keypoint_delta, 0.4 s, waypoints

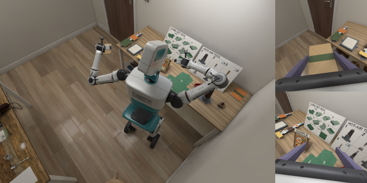R 417 1085 989, 17 71 69, 97 0 -24, 128. L -341 1118 1212, -3 69 72, 100 0 4, 110. Base. Camera 1365, -1 85 52, 100 1 0

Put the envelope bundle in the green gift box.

R605486400545497521526494466 L580542476561500427595499541 B500500500
